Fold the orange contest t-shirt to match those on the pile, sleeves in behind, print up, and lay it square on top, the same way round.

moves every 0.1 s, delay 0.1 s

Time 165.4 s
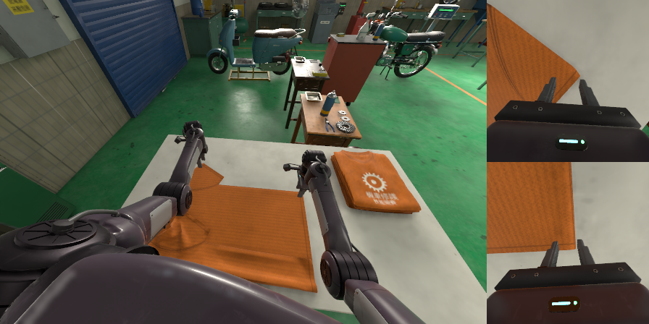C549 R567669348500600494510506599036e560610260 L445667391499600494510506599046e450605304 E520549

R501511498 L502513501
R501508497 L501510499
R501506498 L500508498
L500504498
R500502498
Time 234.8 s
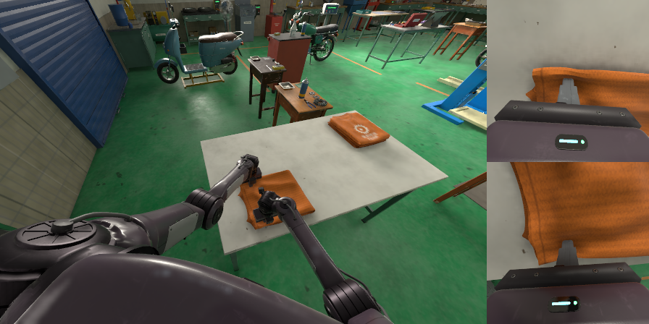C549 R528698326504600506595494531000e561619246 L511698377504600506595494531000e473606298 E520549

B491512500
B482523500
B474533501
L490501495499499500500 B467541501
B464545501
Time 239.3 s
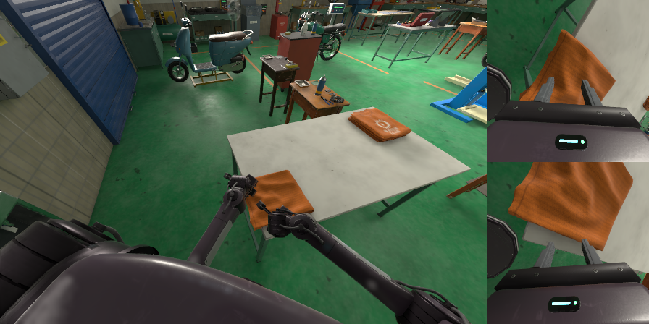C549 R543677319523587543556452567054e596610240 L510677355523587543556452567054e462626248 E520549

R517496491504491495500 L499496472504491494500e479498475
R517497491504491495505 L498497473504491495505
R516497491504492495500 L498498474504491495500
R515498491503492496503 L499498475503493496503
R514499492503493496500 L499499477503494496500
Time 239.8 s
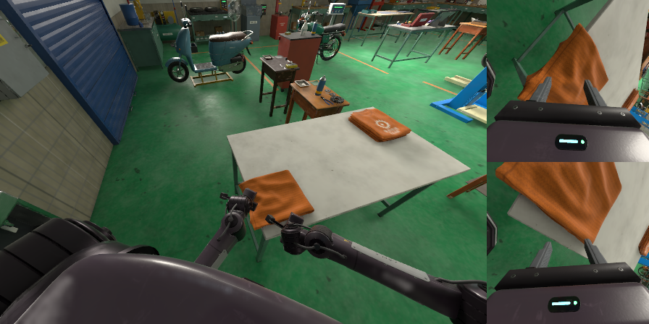C549 R553675315523581554538441571064e611595244 L510675340523581554538441572064e454624232 E520549

R513499493503494497503 L499499479503494497503
R510499494502495497500 L499499482502495497500
R508499494501496497500 L499499485502496498500
R505499496 L499499491501497499500
hold
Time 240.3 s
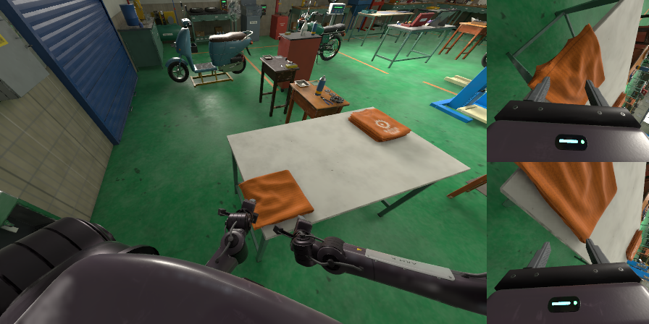C549 R560675312522577560527436572070e616583247 L510675330522577560527436572070e452620222 E520549

R500499500501500500500 L499500499
hold
hold
hold
hold
R498500499
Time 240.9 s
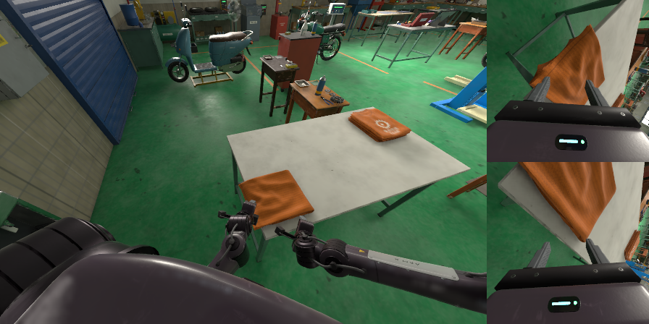C549 R560675311522576561526436572070e616582247 L510675329521577560526436572070e452620221 E520549

R498500499 L498500499
hold
R499499499
hold
hold
Le495502503
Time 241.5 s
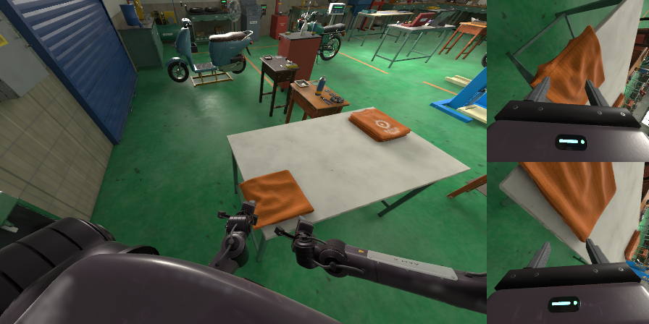C549 R560675311522576561526436572070e616582247 L510675329521577560526436572070e452620221 E520549

Le489504508
Le488504509
hold
hold
hold
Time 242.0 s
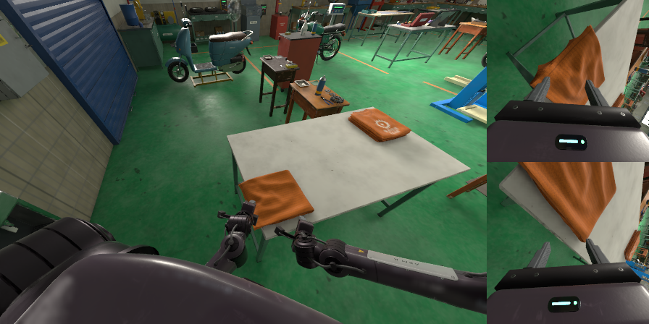C549 R560675311522576561526436572070e616582247 L509675329521577560526436572070e448621224 E520549

B500501498
B499506494
B499513488
B498521482
L496500500500500499500 B497527476
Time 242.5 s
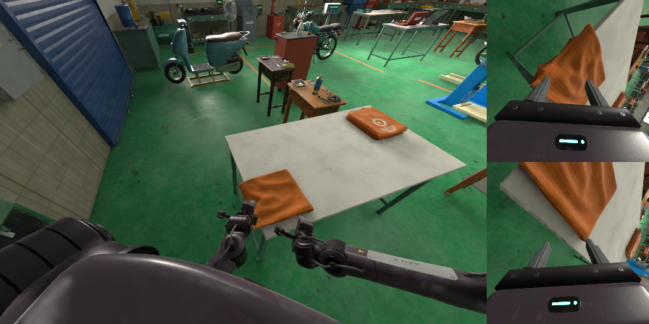C549 R559675311521576561526436572070e616582248 L509675329521577560526436572070e447621223 E520549

B497534471
B497540465
B496545460
B496549456
B496554451
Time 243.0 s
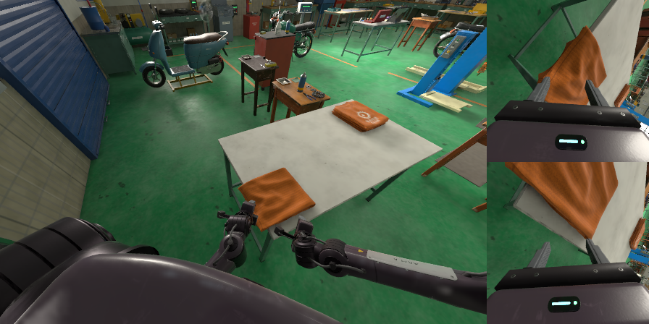C549 R560675311522576561526436572070e618583249 L509675329522577560526436572070e450621222 E520549

B496559447
B495562445
B495565443
B496567441
B496568439
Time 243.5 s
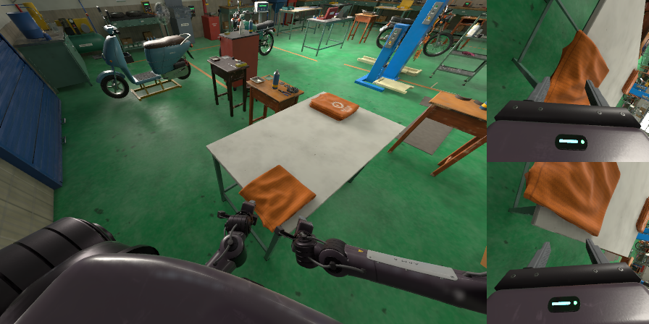C549 R560675312522576561526436572070e619582250 L509675329522577560526436572070e451621222 E520549

B496568438
B496569438
B496569439
B496567441
B496564443
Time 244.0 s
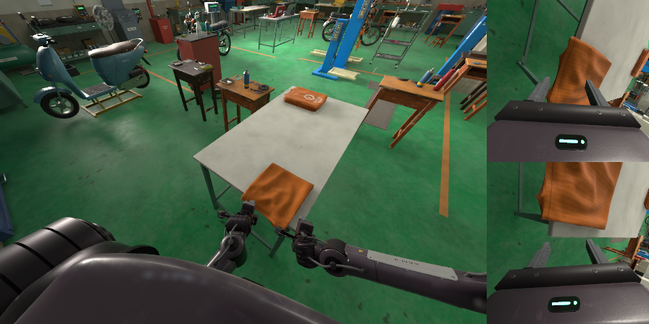C549 R560675312522576561526436572070e619582250 L510675329522577560526436572070e451621222 E520549

B496561445
B496558448
B496554452
B496549456
B496544461
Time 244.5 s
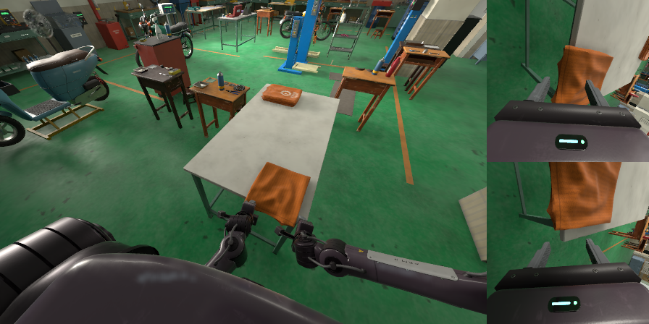C549 R560675311522576561526436572070e619582249 L510675329522577560526436572070e451621222 E520549

B496538466
B497532471
B498526477
B498519483
B498512489
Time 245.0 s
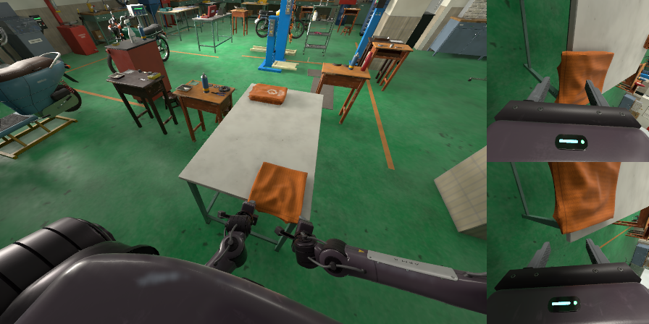C549 R561675311522576561526436572070e618582248 L510675329522577560526436572070e450621223 E520549

B499506494
hold
hold
hold
hold
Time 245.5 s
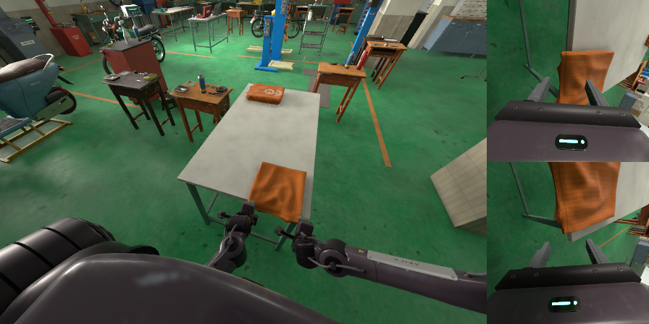C549 R560675311522576561526436572070e616582247 L509675329522577560526436572070e448621224 E520549

hold
E499500
E486502
E460505
E434509
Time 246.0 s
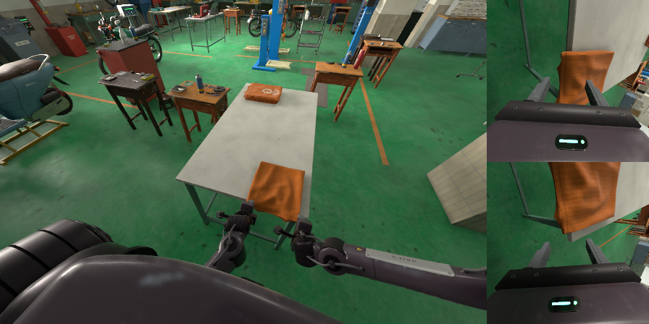C549 R558675313520576561524436573070e616582251 L507675329520577561524436573070e448621222 E518549

E424511
E438509
hold
hold
hold
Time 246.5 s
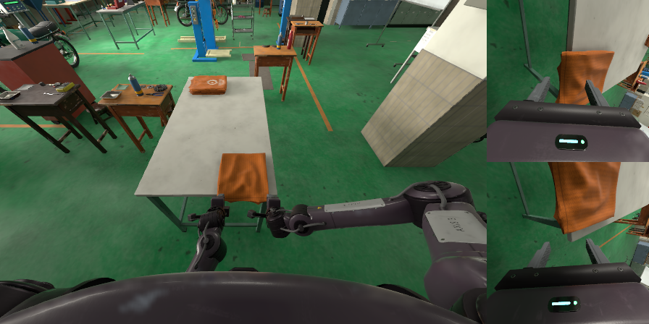C552 R529674327500576564501436576070e604581285 L476674326500577564500436577070e453620206 E501552

hold
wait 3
R499501499 L499501499
R499507499e500508500 L499507499e500508501
R500515499e501516499 L499515499e500517501
R500521499e500521500 L499521499e501522501
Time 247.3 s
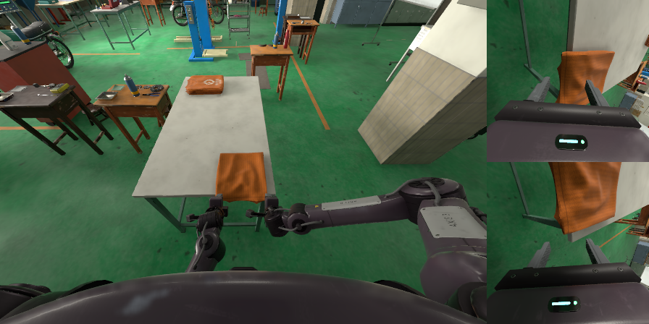C552 R528674327499576564500436576070e603581287 L475674326500577564499436577070e453620206 E500552

R499525499e498523501 L500525500e501522502
R499524499e498523501 L500525499e501521502
R500522499e499521500 L499522499e500521501
R500519499e500520500 L499519499e500521501
R499519499e500521499 L499519499e500521501
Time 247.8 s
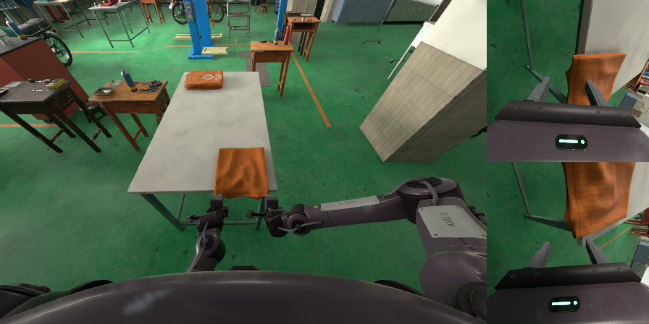C552 R529676327499576564500436576070e602582287 L475676326499577564499436577070e453620206 E500552

R499519499e500521499 L500519499e500521501
R500519499e500521499 L500519499e500521501
R500517499e502520499 L499517499e500521501
R500511499e503517498 L499511499e500518501
hold
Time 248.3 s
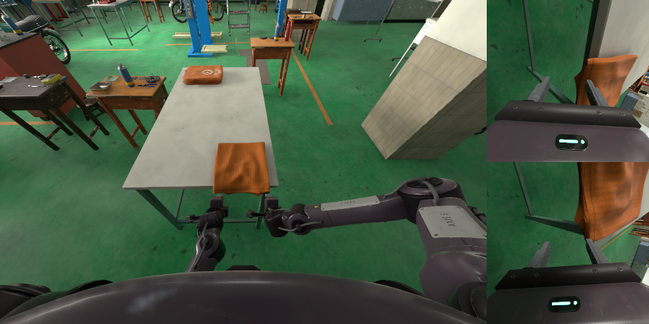C552 R529675327499577564500436577070e603582287 L475675326500577564499436577070e453620206 E500552

hold
hold
hold
R499500499
R499500499501500500503 L500500500501500500503
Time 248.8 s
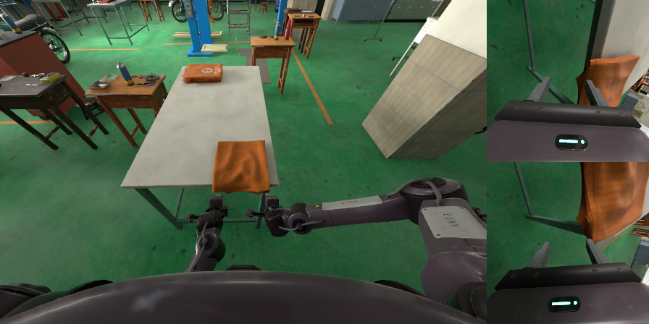C552 R529674327499576564500436576070e603581286 L475674326500577564499436577070e453620206 E500552

R498501500503500500500 L499501500503500500500
R497501501504500500506 L498502501504500500506
R497501502506500500500 L497502502506500500500
R497502503508500500510 L497502503508500500504
R497502505509499500500 L497503504509499500500
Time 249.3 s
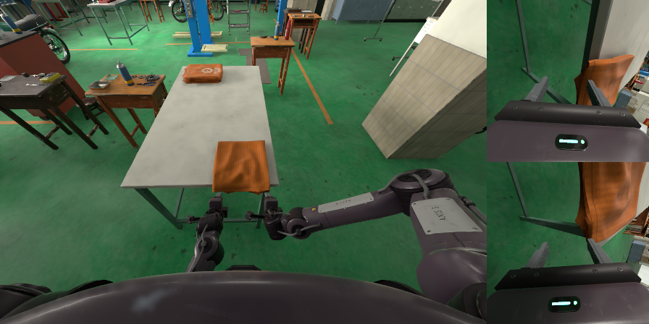C552 R528675328499571570500430571080e599580291 L474675327499572570500430572080e452619205 E500552

R497502506510499499506 L496503505510499500506
R496502508511500499500e468499517 L497502507511500500500
R495501509511500500506e474512507 L497502508512500500506
R496500508511500500500e486527493 L497500508511500500500
R499500507511500500506e490532488 L498500507510500500506
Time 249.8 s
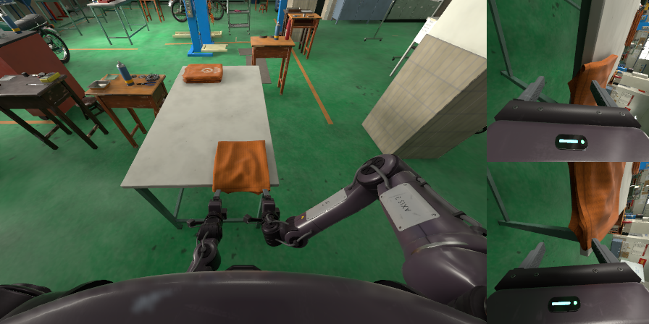C552 R526676332499557582499418557092e584579299 L473676331498556583499417556092e450619203 E500552

R501499508511499500500e488529488 L499499509511500500500
R499498511512499500500e486525489 L499499511512500500500
R499498512510500500500e491520489 L499498512510500500500
R499498513506500500500e500514490 L499498513506500500500
R500498514504500500500e507509491 L499499514503499500500
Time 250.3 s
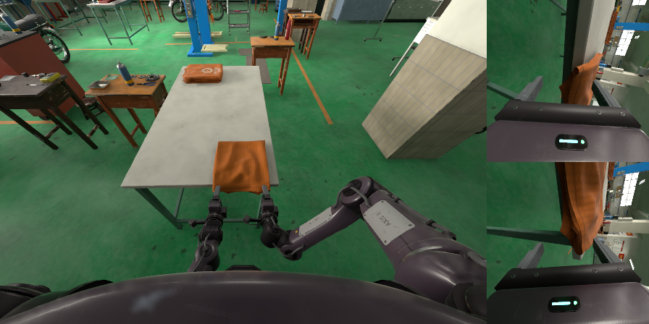C552 R525676338498541591499409541098e579593293 L472676337498540592499408540098e448621207 E500552

R501498515503500500500e508507491 L499499515502500500500
R500498515502500500500e508506492 L500499515502500500500
R499497515502500500500e507506492 L499498515502500500500
R500497514502500500500e506505493 L500498514502500500500
R500498512e504504495 L500498513
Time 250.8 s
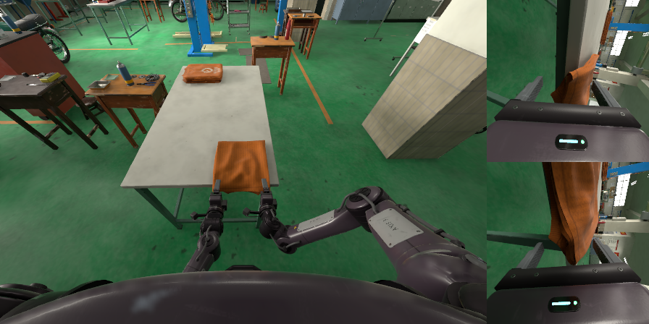C552 R525675347498536593499407536098e582597289 L472675346498536593499407536098e449623214 E500552

R500497511502500501500e503503496 L500498511501500500500
R499497509e502503497 L500498509501500500500
R499498505e501502498 L500498506
hold
hold
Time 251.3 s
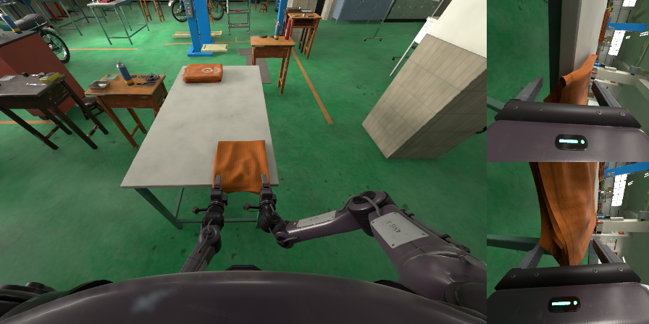C552 R525674352498534594500406534098e584598287 L472675351498535594499406535098e450624219 E500552

R500499499500500500490 L499499499500500500490
L499496499
R500498499500500500480e502503496 L499494499501500500480
R499496498e504504494 L500493498
R500495497500500499490e504503495 L500494497500500500470
R500494496 L500495496
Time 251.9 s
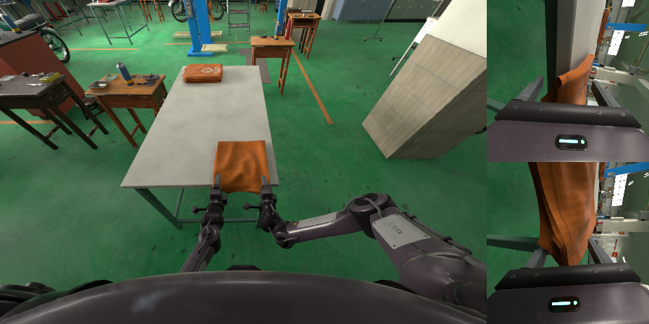C552 R525673352498535594500406535078e585599285 L472673351498534594499406534089e450624218 E500552

R500495495501500500490 L500496496500500500484
R500495495 L500496495
R499496494500500500491 L500496495500500500491
R499496495 L500496495
R499496496500500500491e503502497 L500496496500500499491
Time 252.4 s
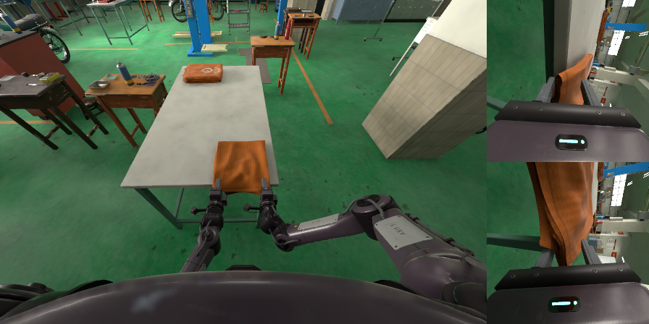C552 R525671350498534594499406534049e586599285 L472671349498534594500406534049e450623216 E500552

R500496498 L499497497
R500497499500500500491 L499497499500500500491
R500498501 L500498501
R500500501500500500491 L500499501501500500490
L500501500
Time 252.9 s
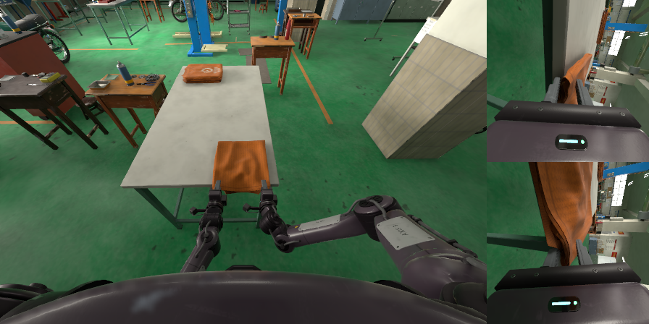C552 R525669350498534594499406534031e587599284 L472669349498535594499406535031e449623215 E500552

R500501499500500500490 L500501500500500500490
R500502499500500500490 L500500500500500500490
R499501499501500500494 L499501499500500500494
R499500499501500500494 L499501499500500500494
R499500499500500500494 L500500499500500500494
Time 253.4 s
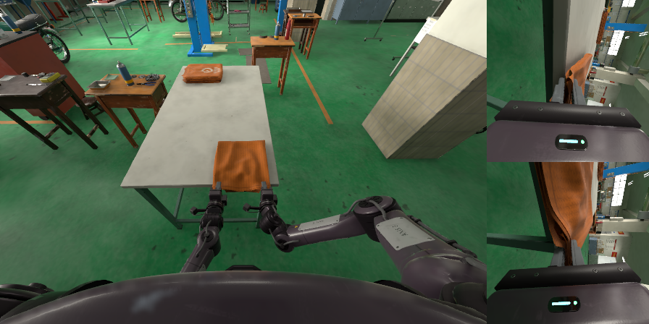C552 R525670350498534594499406534012e586600284 L472670349498534594499406534013e449623215 E500552

R500499499 L500499499
hold
hold
hold
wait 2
R500495500499500500500 L500495500
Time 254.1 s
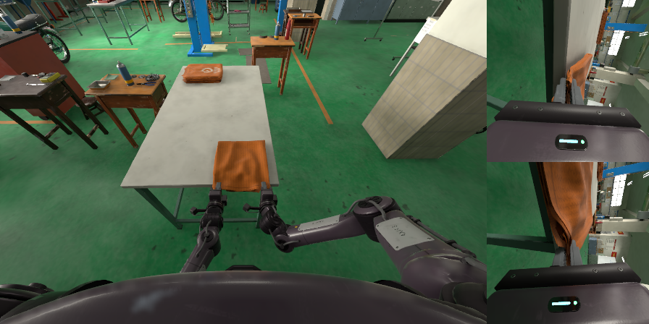C552 R525670350498534594500406534008e586600284 L472670349498534594499406534008e450623215 E500552

R499489500 L500489500499500500500
R499484501498500500500 L500484501498500500500
R500481502498500500500 L499481502497500500500
R500477502498500500500 L499478502497500500500
R499475502497500500500 L500476502497500500500
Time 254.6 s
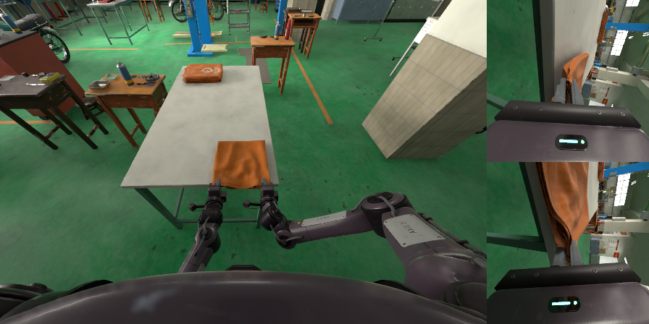C552 R525663351498537593499407537008e590596285 L472663350498538593499407538008e450623214 E500552

R500474503496500500500e514483504 L500474503497500500500
R500473503497500500500 L499472503497500500500
R499473503497500500500 L499473503497500500500
R499474502497500500500 L499474502497500500500e502501507
R500476502497500500500 L499477502497500500500e501502508
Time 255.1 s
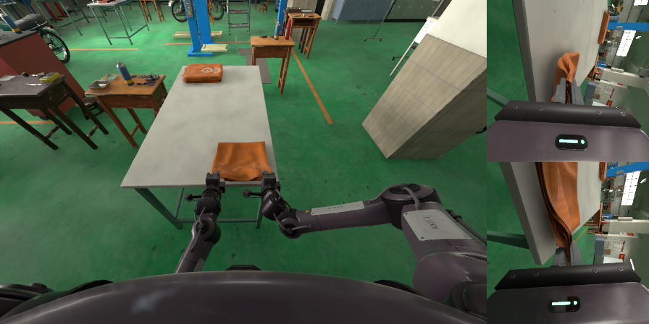C552 R525649353498543590500410543008e598588286 L472649352498543590499410543008e451623215 E500552

R500480501 L499480502497500500500
R499483501499500500500 L500484501
R499487501499500500500 L500487501499500499500
R500493500 L499493500
L499497499
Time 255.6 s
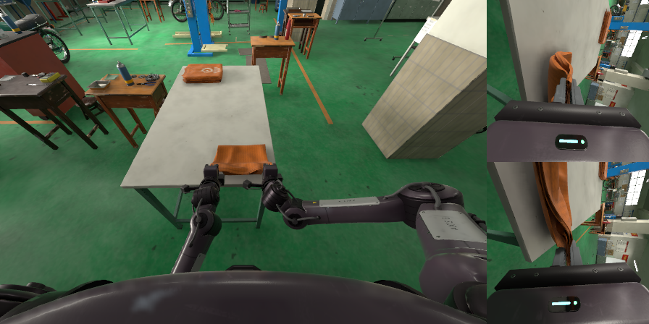C552 R525640354498546589499411546008e603584285 L472640353498547588499412547008e453624218 E500552

R499499498
hold
hold
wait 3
Le497501504
Le482503509
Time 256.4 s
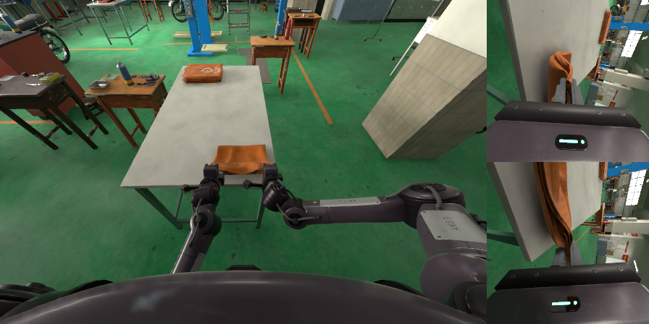C552 R525640354498546589499411546008e603584285 L472640353498547588499412547008e453624218 E500552

Le467503516
L499499500e460502520
Le460499522
Le462497524
Le464495525
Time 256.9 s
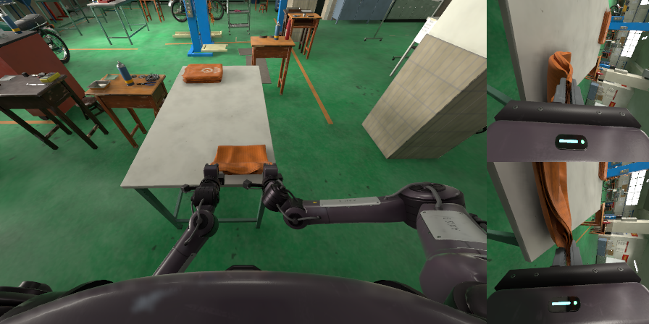C552 R525640354498546589499411546008e603584284 L472640353498547588499412547008e436625225 E500552

Le466493526
Le468490527
Le471488527
Le473487527
Le475485527
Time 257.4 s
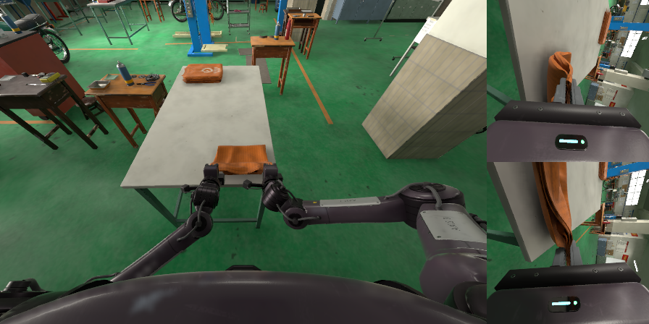C552 R525640354498546589499411546008e603584284 L472640353498547588499412547008e417620238 E500552

Le478484527
Le481483527
Le483482526
Le485481526
Le486481525
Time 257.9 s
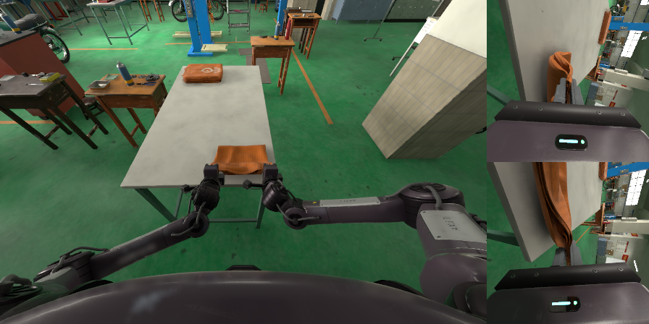C552 R525640354498546589499411546008e603584284 L472640353498547588498412547008e405611252 E500552

Le489482523
R500499499499500500500e502507493 L500499498
Re502514487
Re500519485
Re499520485
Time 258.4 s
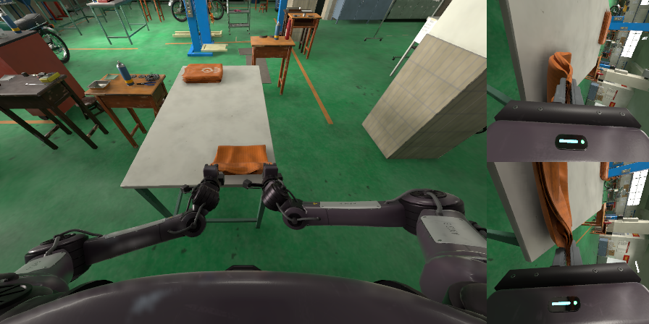C552 R525640354498547588499412547008e604587282 L472640353498547588498412547008e400604260 E500552

Re498519484
Re497518484
R500495499 L500495500
R500490499 L500490500499500501500e499497505
R500486500 L500486501e498495506
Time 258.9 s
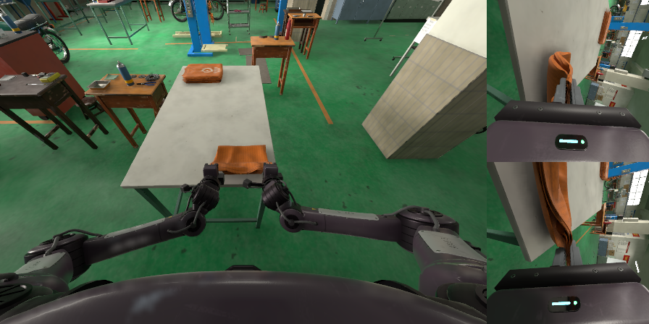C552 R525639354498547588499412547008e603595274 L472639353498547588499412547008e400604260 E500552

R500484501 L500484502
R500480501 L500481502
R500478501 L501478503
R500476501499500500500 L501477503
R501475502 L501475503499500500500e498496504
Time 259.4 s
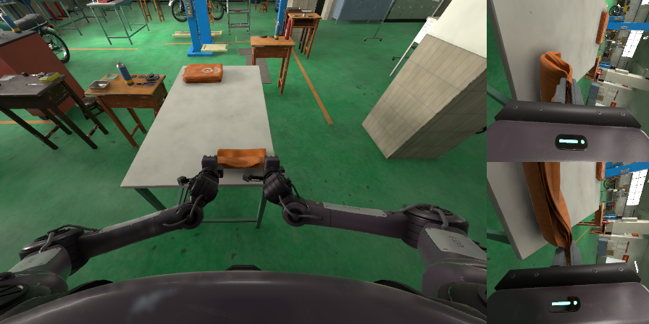C552 R525629355498547588499412547008e605593275 L472629355498548588499412548008e399602263 E500552

R501475502 L501474503
R500473502 L500473503
R500472502499500500500 L501472502
R501471503 L502471502499500500500
R501471503 L502471502
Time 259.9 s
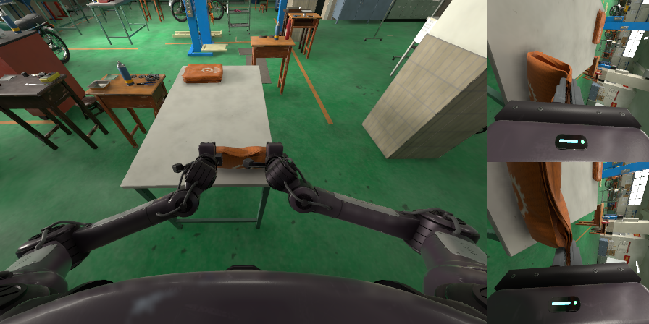C552 R525615357498549587499413549008e607593272 L472615357498549587499413549008e399600264 E500552

R501471503 L502471502e508506502
R501472504500499500500 L502472501500499500500e508504505
R502472504 L502472500e510503509
R504473504500498500500 L505472500500498500500e510497515
R507472505500497500500 L507473500500497500500
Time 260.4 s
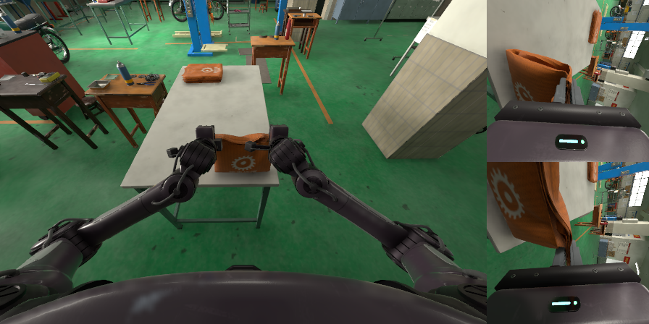C552 R526599360497550587498413550008e600604267 L473600358497550587499413550008e403602267 E500552

R510474505500497500500 L510475500500497500500
R513475505501498500500 L512476500500497500500
R515477505501498500500 L514477500500497500500
R515478504501498500500 L516478499500497500500
R515480504500498500500 L516480499
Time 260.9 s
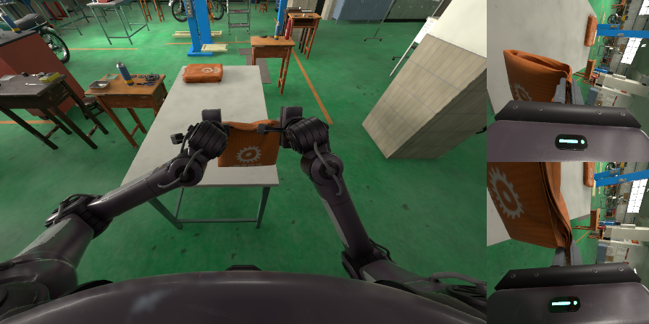C552 R533587363492550586496413550008e578618260 L479587359492550586496413550008e407595280 E500552

R516481504500498500500 L515481499500498500500
R515483504 L515483499500498500500
R514485503501499500500 L515485499500498500500
R513487503500498500500 L513487499500498500500
R511488502 L512488499
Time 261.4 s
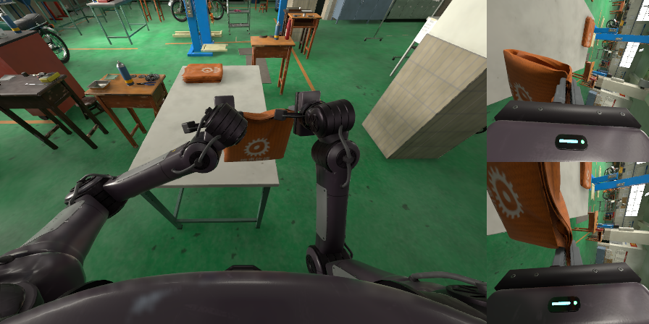C552 R541578366489550586494413549008e556621261 L488578359489550586494413550008e416589290 E500552

R509490501501499499500 L510490499500499499500
R508491501 L508492498
R505494500500500500500 L505494498501499500500
hold
L500499499500500500500
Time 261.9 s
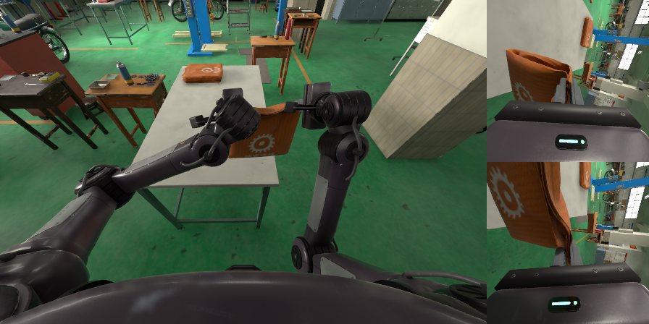C552 R545574367488550586493413550008e546618265 L492574359487550586492413549008e421585295 E500552

hold
hold
hold
hold
hold
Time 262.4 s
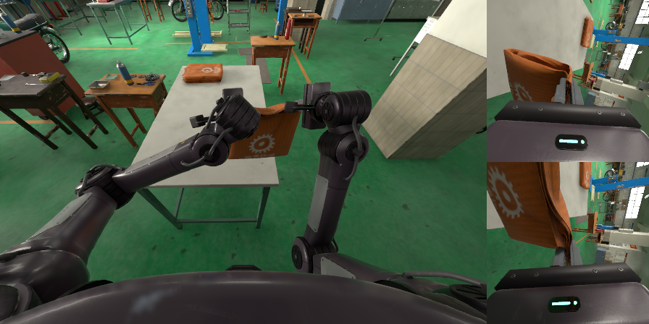C552 R545574367488550586493413550008e547618265 L492574359487550586492413550008e421585295 E500552

L500498498
hold
hold
L500499499
hold
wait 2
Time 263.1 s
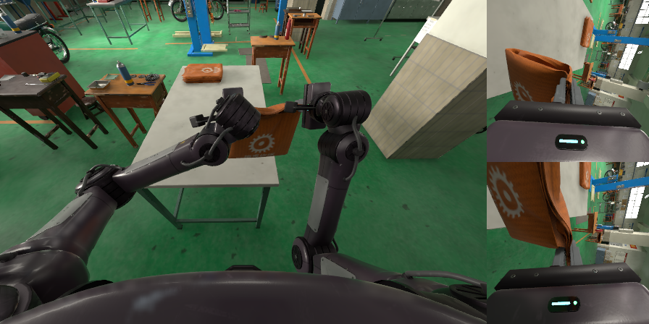C552 R545574367488550586493413549008e547618265 L492574359487550586492413550008e421585295 E500552

Re502500501
Re504500501
Re506500501
Re506500502
Re504500502
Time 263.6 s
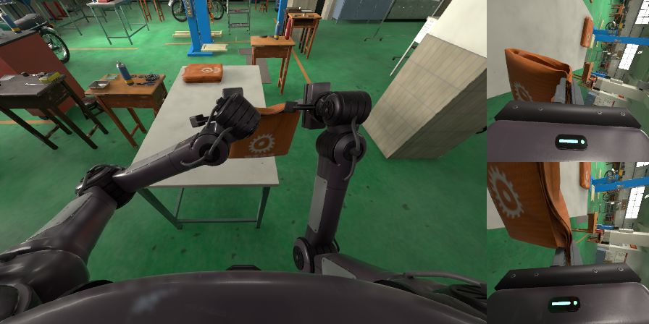C552 R545574367488550586493413550008e548618265 L492574359487550586492413550008e421585295 E500552

hold
hold
hold
B500497502
B501492506
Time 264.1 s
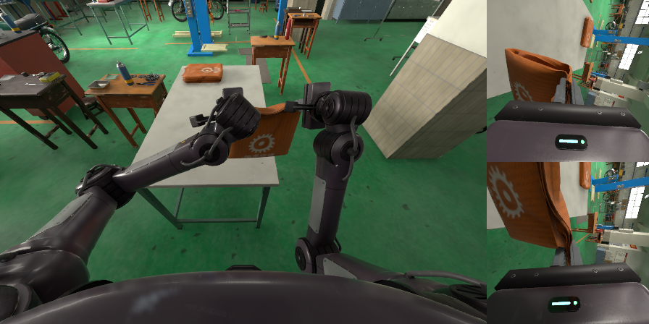C552 R545574367488550586493413550008e549618265 L492574359487550586492413550008e421585295 E500552

B503485512
B504478517
B505472521
B506467525
B507461530
